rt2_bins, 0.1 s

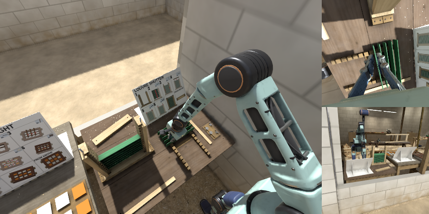R 502 10 131, 15 1 -99, 99 5 15, 12. Base. Camera 225 285 948, 50 -34 -79, -55 -83 1

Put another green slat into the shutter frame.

0 130 112 123 127 136 125 233 128 128 128
